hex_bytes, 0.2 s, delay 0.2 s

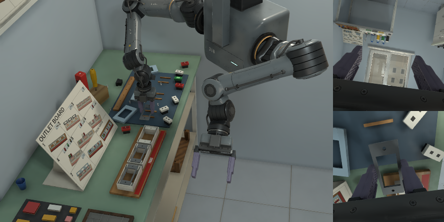R -183 1321 1689, 0 100 0, 98 0 -22, 45. L 67 983 921, -22 50 -84, 97 0 -25, 94. Base. Camera 1403, -4 62 78, 100 7 0

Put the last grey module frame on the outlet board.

5E38AC80080980382EA08800800800800800800000800800800
